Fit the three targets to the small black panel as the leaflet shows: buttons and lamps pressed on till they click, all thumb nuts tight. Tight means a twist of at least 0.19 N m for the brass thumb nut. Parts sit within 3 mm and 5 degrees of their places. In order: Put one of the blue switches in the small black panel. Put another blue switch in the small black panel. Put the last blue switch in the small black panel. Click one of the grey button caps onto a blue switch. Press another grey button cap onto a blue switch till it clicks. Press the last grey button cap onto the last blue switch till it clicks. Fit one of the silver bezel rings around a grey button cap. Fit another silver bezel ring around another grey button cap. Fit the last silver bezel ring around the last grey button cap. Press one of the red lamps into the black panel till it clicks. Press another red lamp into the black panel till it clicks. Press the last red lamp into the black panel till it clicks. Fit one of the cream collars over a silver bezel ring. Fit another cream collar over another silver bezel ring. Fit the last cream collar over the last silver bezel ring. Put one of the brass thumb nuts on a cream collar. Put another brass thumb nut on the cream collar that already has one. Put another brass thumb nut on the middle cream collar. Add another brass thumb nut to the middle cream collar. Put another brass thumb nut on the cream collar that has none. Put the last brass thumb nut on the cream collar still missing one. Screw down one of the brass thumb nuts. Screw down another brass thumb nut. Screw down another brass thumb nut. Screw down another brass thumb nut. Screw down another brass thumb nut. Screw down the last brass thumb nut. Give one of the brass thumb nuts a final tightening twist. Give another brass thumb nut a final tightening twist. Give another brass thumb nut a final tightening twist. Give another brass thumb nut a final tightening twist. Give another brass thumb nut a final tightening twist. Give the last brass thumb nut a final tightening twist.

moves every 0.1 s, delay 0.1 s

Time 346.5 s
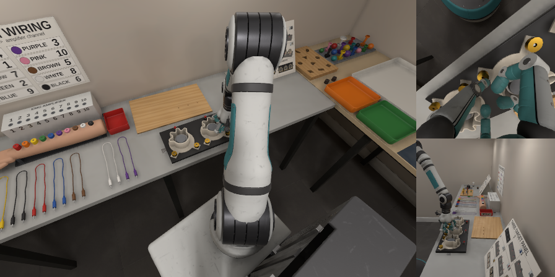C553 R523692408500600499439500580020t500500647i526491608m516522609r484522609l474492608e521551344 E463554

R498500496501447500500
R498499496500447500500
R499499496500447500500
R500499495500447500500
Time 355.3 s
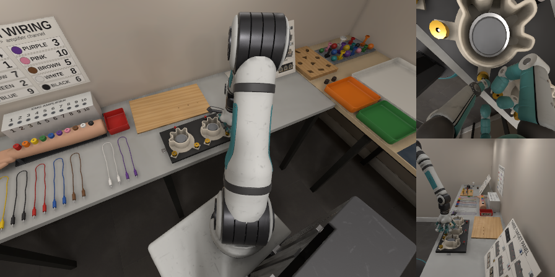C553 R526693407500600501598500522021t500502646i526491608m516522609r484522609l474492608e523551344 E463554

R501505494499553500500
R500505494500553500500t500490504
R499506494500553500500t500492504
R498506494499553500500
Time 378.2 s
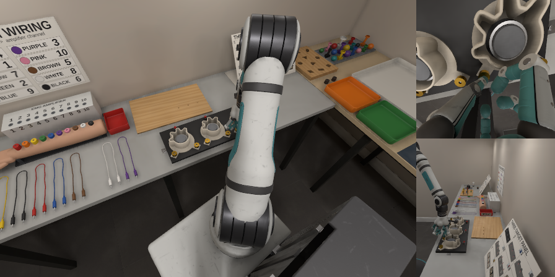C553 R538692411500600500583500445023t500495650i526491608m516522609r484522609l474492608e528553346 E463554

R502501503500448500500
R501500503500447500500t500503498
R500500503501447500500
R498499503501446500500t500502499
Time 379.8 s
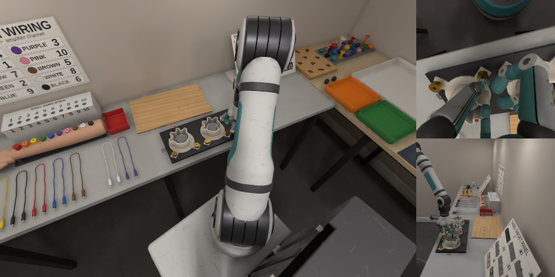C553 R534693413500600500414500551020t500500647i526491608m516522609r484522609l474492608e526554346 E463554

R500502497500468501500
R500504498500492500500
R500505500500521500500
R500504502500543500500
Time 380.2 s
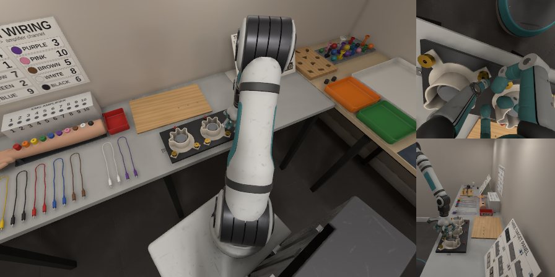C553 R534693413500600500402500520021t500501646i526491608m516522609r484522609l474492608e526554347 E463554

R501504502500553500500t500498501
R502504502500555500500
R503504502500555500500t500497502
R503504502500555500500t500496502
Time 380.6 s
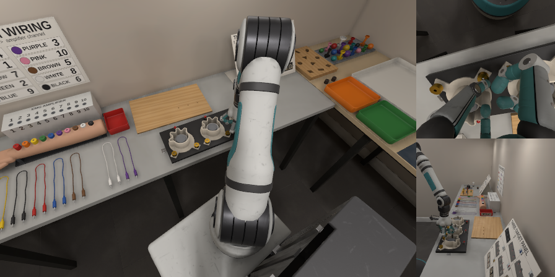C553 R535693414500600500443500582022t500503645i526491608m516522609r484522609l474492608e527554348 E463554

R504504501500555500500t500495503
R504504500500555500500
R504503499500555500500t500494503
R504504498500555500500
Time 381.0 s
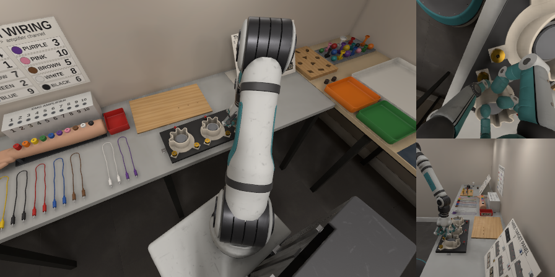C553 R536693414500600500520500598022t500503645i526491608m516522609r484522609l474492608e528555348 E463554

R504504497500555500500t500493503
R504503496500555500500t500493504
R504503495500555500500
R503503494500555500500
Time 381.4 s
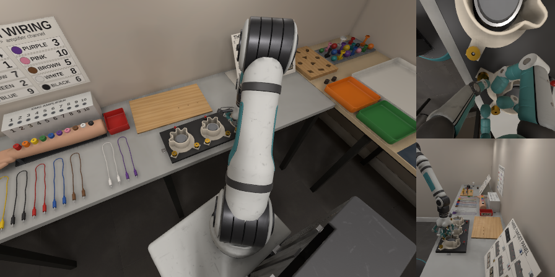C553 R538693414500600500584500554021t500502645i526491608m516522609r484522609l474492608e528554347 E463554

R501504494500555500500t500493504
R500504494499554501500t500492504
R500504493499553501500
R499505493499553500500
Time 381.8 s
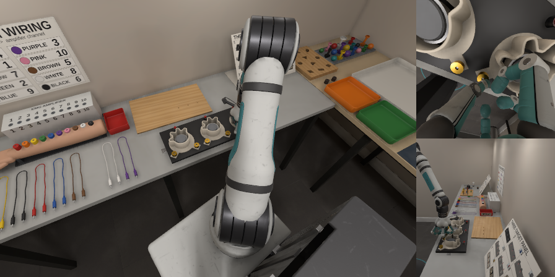C553 R538693412500600500595501469021t500502646i526491608m516522609r484522609l474492608e528554346 E463554

R498506493499553500500t500491505
R496506493499553500500
R496507493499553500500t500490505
R495507494499552500500
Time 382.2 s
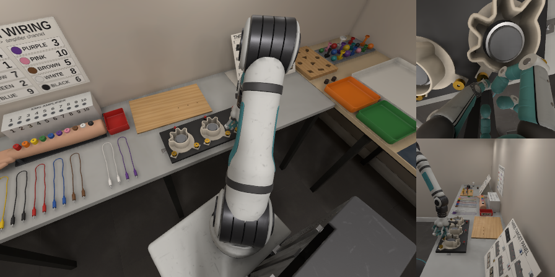C553 R538693412500600501554500416021t500502646i526491608m516522609r484522609l474492608e528553346 E463554

R495508495499537500500
R496507496499516500500t500489505
R497507496
Rt500488506
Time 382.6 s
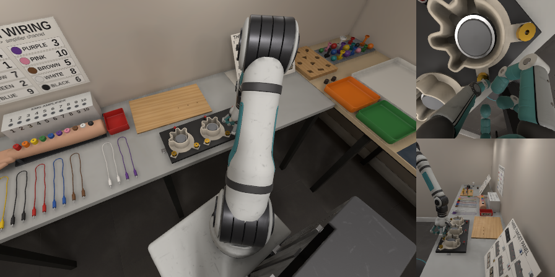C553 R537694411501600500515500401021t500502645i526491608m516522609r484522609l474492608e527553346 E463554

R497507496499501501500
R498498496t500489506
R498486497t500488506
R503482502500487500500
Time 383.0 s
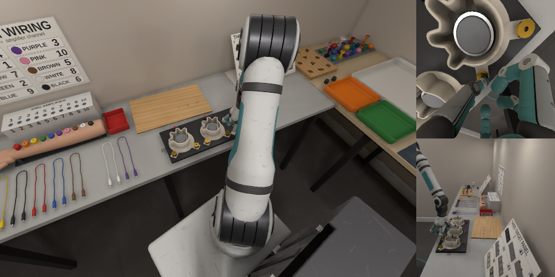C553 R537691410500600500515500401025t500492650i526491608m516522609r484522609l474492608e527552344 E463554

R509487504500468500500t500504498
R511493504500457500500t500509496
R509496503500452500500t500509496
R507498503500450501500
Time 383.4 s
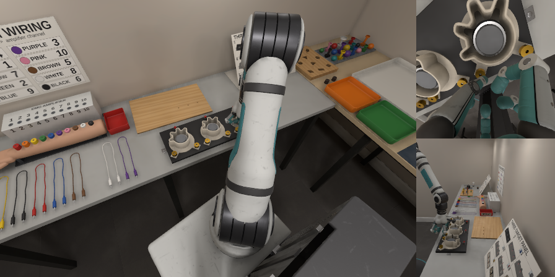C553 R540687412500600500567500426022t500498648i526491608m516522609r484522609l474492608e529551343 E463554

R506499503500450501500
R507499503501450500500
R507498502501450500500
R507498502500450500500
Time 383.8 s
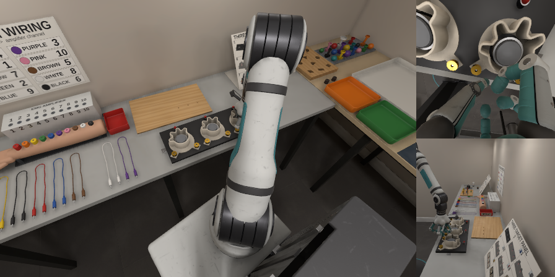C553 R543687414500600500600500491020t500499647i526491608m516522609r484522609l474492608e530552344 E463554

R506499502500450500500
R506500502500450500500
R507499502500450500500
R507499502500450500500
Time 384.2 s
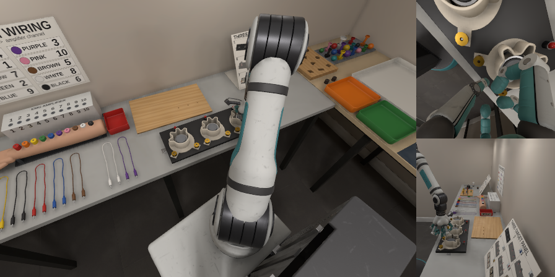C553 R546687415500600500579500561020t500499647i526491608m516522609r484522609l474492608e531553344 E463554

R507499502500450500500
R506499503500450500500
R506499503501450500500
R507499502500450500500
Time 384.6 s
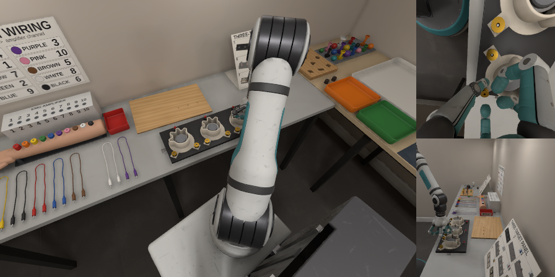C553 R549687417500600500507500600020t500499647i526491608m516522609r484522609l474492608e533554345 E463554

R507499502500450500500
R507499502500450500500
R507499502500449500500
R506499502500449500500
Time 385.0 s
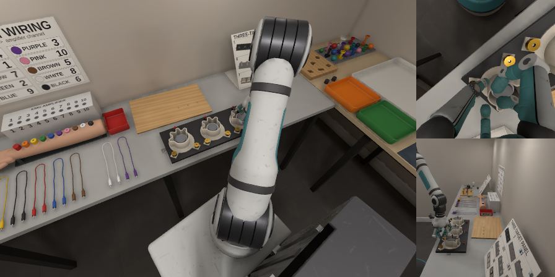C553 R552687418500600500444500583020t500499647i526491608m516522609r484522609l474492608e534555346 E463554

R506500503500448500500
R507500503501447500500
R507499503501448500500
R507499502500448500500
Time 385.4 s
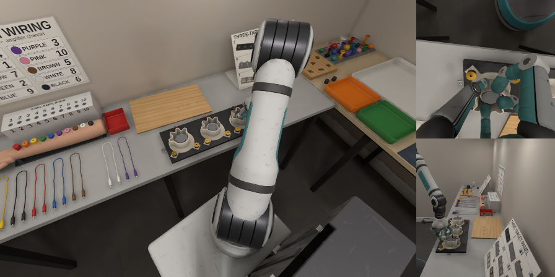C553 R555687420500600500400500510020t500499647i526491608m516522609r484522609l474492608e535556347 E463554

R507500502500447500500
R507500502500447500500
R506500502500448500500
R506500502500453500500
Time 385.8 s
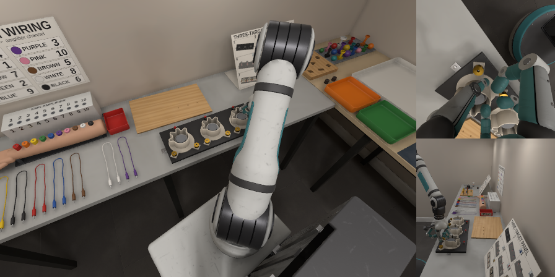C553 R558688421500600499417500444020t500499647i526491608m516522609r484522609l474492608e537557348 E463554

R505500502501460500500
R504504501501473500500
R503510500
R502509500500498500500
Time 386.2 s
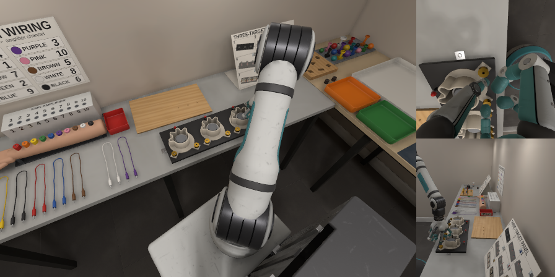C553 R560691422500600500446500416020t500499647i526491608m516522609r484522609l474492608e538559350 E463554

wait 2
R500499498
hold
R500500499
R500504499
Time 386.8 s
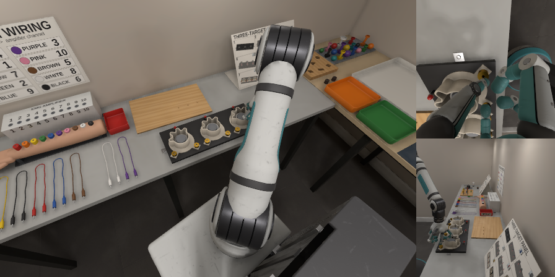C553 R560691422500600500446500416020t500499647i526491608m516522609r484522609l474492608e538560350 E463554

R500507499500506500500
R499505500500525500500
R497503500500543500500
R496503501500550500500
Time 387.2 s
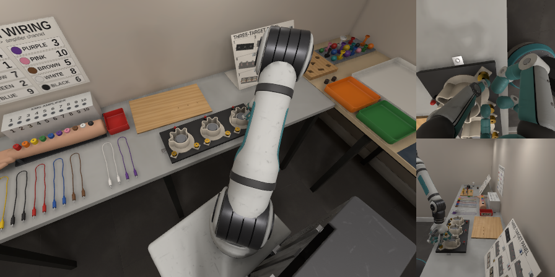C553 R560693423500600500427500431021t500502646i526491608m516522609r484522609l474492608e538561351 E463554

R497503502500551500500
R498503502500552500500t500497501
R498503502500552500500
R499503503500552500500t500496502
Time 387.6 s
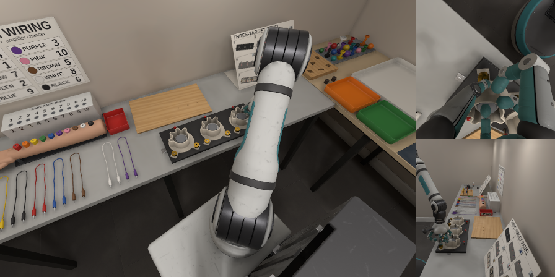C553 R559693424500600500400500501021t500502645i526491608m516522609r484522609l474492608e538562352 E463554

R500503503500553501500
R501503503500554501500t500497502
R502503502500554500500
R502503502500554500500t500496503
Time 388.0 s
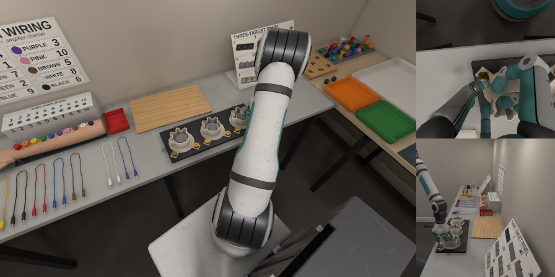C553 R560693426500600500430500571021t500501645i526491608m516522609r484522609l474492608e539562353 E463554

R503503502500555500500
R503503501500555500500t500495503
R504504499500554500500
R504504498500554500500
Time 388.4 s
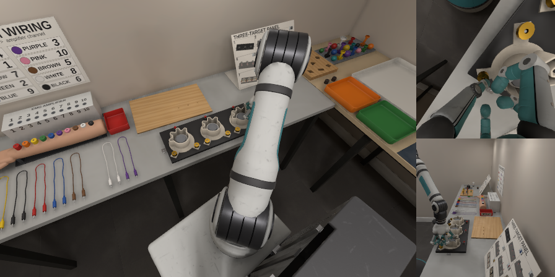C553 R561693426500600500503500600021t500501646i526491608m516522609r484522609l474492608e539563353 E463554

R504504498500554500500
R504503497500554500500t500494503
R503504496500554500500
R503504495500554500500
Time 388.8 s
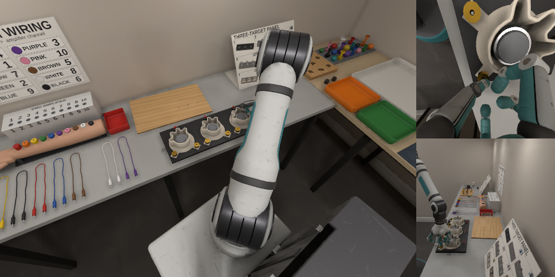C553 R563693426500600500574500568020t500501646i526491608m516522609r484522609l474492608e540563352 E463554

R502504495500555500500t500494503
R501504494499555500500
R500504494499554500500
R499504494500553500500
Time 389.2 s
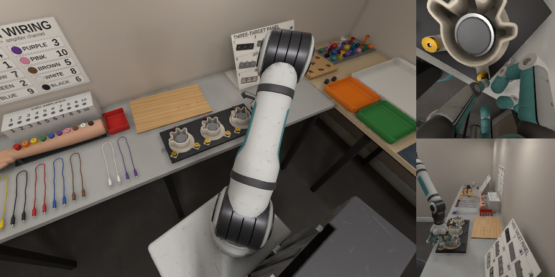C553 R563693425500600500600500494020t500500646i526491608m516522609r484522609l474492608e540562352 E463554

R498504494500552500500
R498504494500552500500
R497504495500552500500
R496504496500552500500t500493503
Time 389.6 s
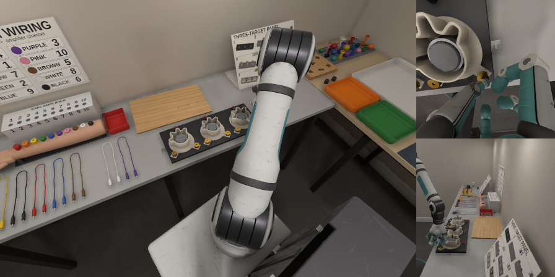C553 R563693423500600501567500426020t500500646i526491608m516522609r484522609l474492608e540561351 E463554

R496504496499552501500
R496503497499548501500
R497500497500531500500
R498497498500508500500t500494503
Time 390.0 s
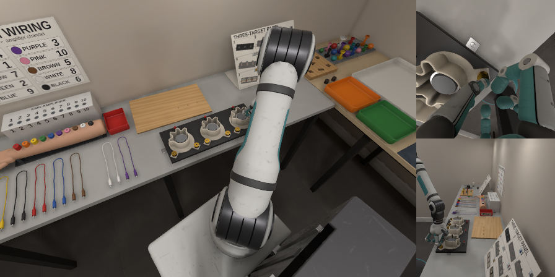C553 R561693422500600500502500400020t500500646i526491608m516522609r484522609l474492608e539561351 E463554

R500497499500481500500t500495503
R502498500500460500500t500495503
R503499500500450500500t500498501
R503500501500449500500t500501500
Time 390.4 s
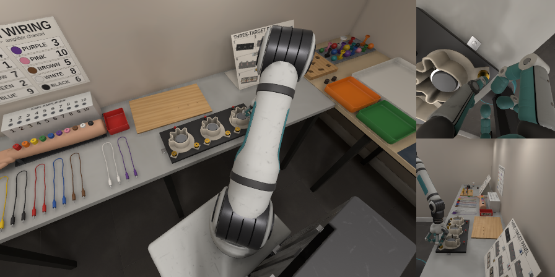C553 R562692422500600500537500407023t500495649i526491608m516522609r484522609l474492608e539561350 E463554

R503500502500449500500t500503499
R502500502500449500500
R502500502500448500500t500503499
R501499502500447500500
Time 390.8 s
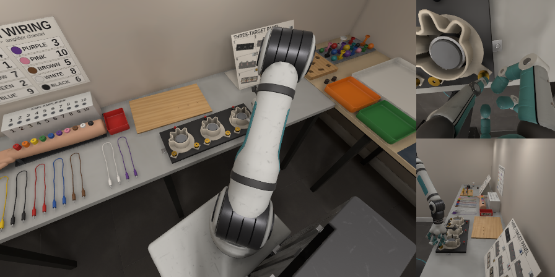C553 R563692423500600500591500459022t500498648i526491608m516522609r484522609l474492608e540562351 E463554

R500499502500447500500
R499499503500447500500t500502499
R499499503500446501500t500501499
R498499502500446501500
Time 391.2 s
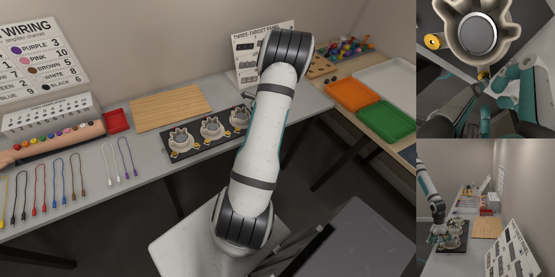C553 R563692425500600499593500537020t500500647i526491608m516522609r484522609l474492608e540563352 E463554

R497499501501447500500
R496499501501447500500
R496498500500446500500
R497499500500446500500
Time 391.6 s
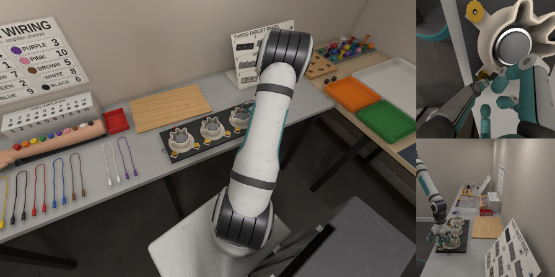C553 R561692426500600500529500596020t500500647i526491608m516522609r484522609l474492608e539563352 E463554

R497499499500447500500
R496499498500447500500
R496498497500446500500
R497499497500449500500
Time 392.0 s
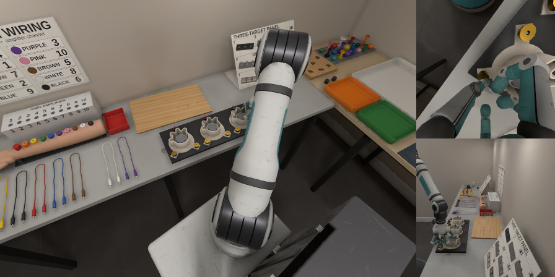C553 R560692426500600500460500592020t500500647i526491608m516522609r484522609l474492608e538562352 E463554

R498499498500467500500
R499499498500487500500
hold
hold
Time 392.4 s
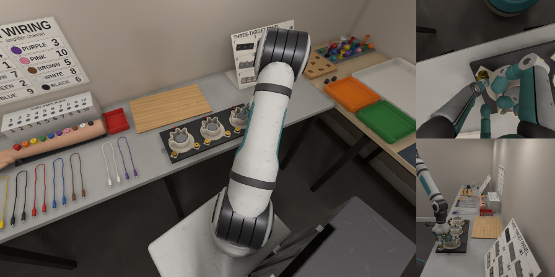C553 R559692425500600499427500568020t500500647i526491608m516522609r484522609l474492608e538562352 E463554

R499499498501478500500
R499499497501456500500
R499499495500448500500
R499499495500448500500
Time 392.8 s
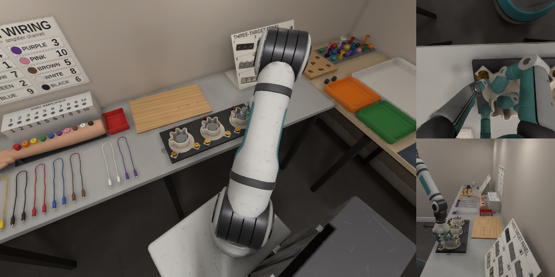C553 R559692425500600500406500533020t500500647i526491608m516522609r484522609l474492608e538561352 E463554

R499499495500449500500
R500498495500449500500
R501498496500449500500
R502499496500449500500
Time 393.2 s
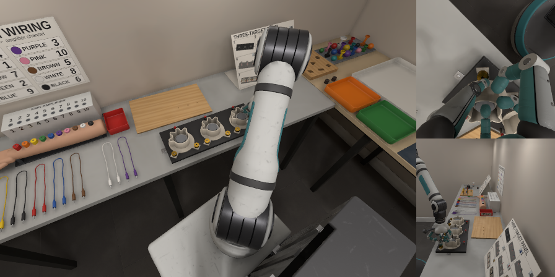C553 R559692423500600500409500458020t500500647i526491608m516522609r484522609l474492608e538561351 E463554

R503499496500451500500
R502501497500468500500
R500504498500490500500
R499504500500517500500
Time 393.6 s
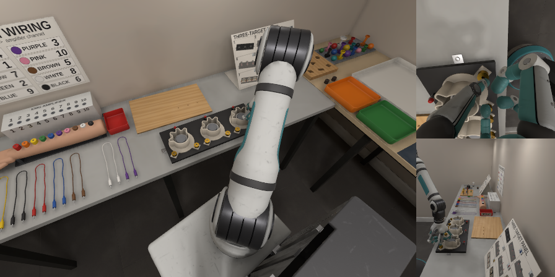C553 R560693422500600500446500416020t500500646i526491608m516522609r484522609l474492608e538561351 E463554

R497504500500539500500
R496503501500550500500
R496503501500553500500t500497501
R497503502500553500500
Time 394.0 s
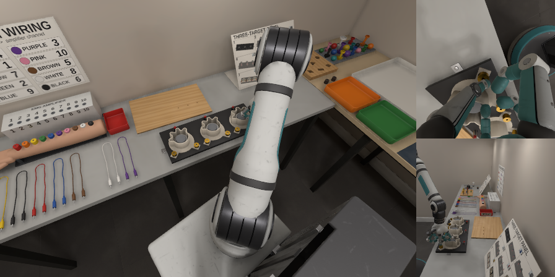C553 R560693423500600500410500457021t500502646i526491608m516522609r484522609l474492608e538561352 E463554

R498503503500552500500t500496502
R499503503500552501500t500497502
R500503503500553501500
R501503503500555500500t500496502
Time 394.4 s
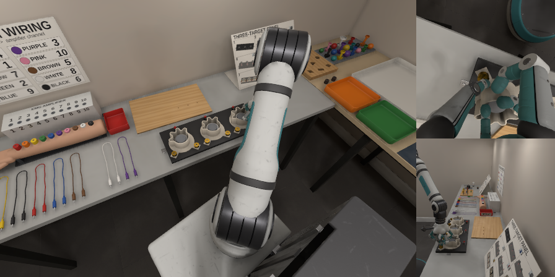C553 R559693425500600500405500532021t500502645i526491608m516522609r484522609l474492608e538562352 E463554

R501503503500555500500t500496503
R502503502500555500500t500495503
R503503501500555500500
R504504501500555500500
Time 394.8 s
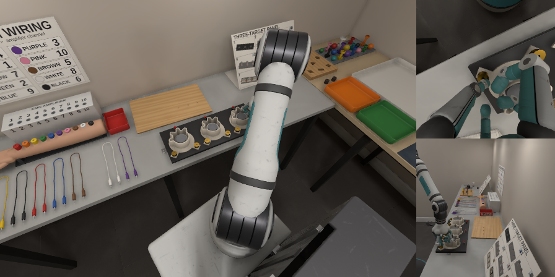C553 R560693426500600500467500594021t500502646i526491608m516522609r484522609l474492608e539563353 E463554

R504504500500555500500t500494503
R504504499500555500500
R504504498500554500500
R504504497500554500500
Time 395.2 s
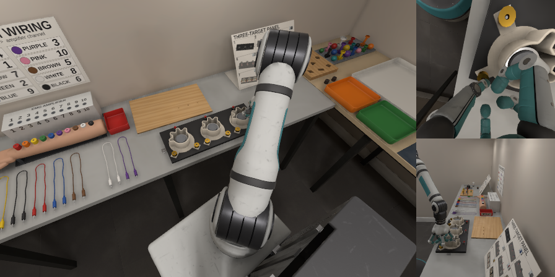C553 R562693426500600500536500593021t500501646i526491608m516522609r484522609l474492608e540563353 E463554

R504504496500555500500t500494503
R503504495499555500500
R502504494499555501500
R501504494500555500500
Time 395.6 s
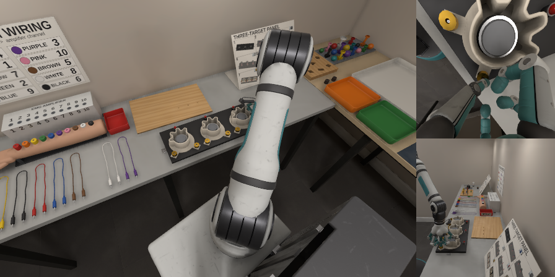C553 R563693425500600500592500540020t500500646i526491608m516522609r484522609l474492608e540563352 E463554

R500504493500555500500
R499504493500554500500
R498504494499553500500t500494503
R497504494499553500500
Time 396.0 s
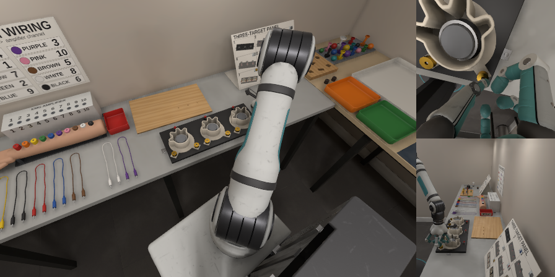C553 R563693424500600501592500462020t500500646i526491608m516522609r484522609l474492608e540562351 E463554

R497504495499553500500
R496504495500552500500
R496504496500552500500
R495504497500552500500
